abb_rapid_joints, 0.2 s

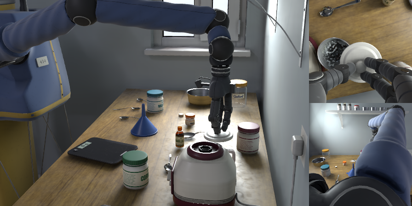R joints 114 20 -132 54 -76 37 41, 1010 -326 141, 0 1 -100, 18 98 1, 12, tips 0 -21 176, 15 16 177, -15 10 178. Torso joints 506. Base. Camera 1187 -1564 618, -30 91 -30, 95 31 -2
MoveAbsJ [113.7,20.4,-131.7,54.0,-75.9,37.0,40.7], vmax, fine, tool0;
g_MoveTo 11.8;
Set_thumb [0.0,-20.9,176.4];
Set_index [15.2,16.3,177.3];
Set_middle [-15.2,10.5,177.8];
Set_torso [505.6];
Set_base [0.0,0.0,0.0];

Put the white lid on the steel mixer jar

MoveAbsJ [115.0,23.2,-133.1,56.3,-75.2,36.9,39.8], vmax, fine, tool0;
g_MoveTo 0.0;
Set_thumb [0.0,-11.7,173.2];
Set_index [15.2,7.0,174.1];
Set_middle [-15.2,6.1,175.9];
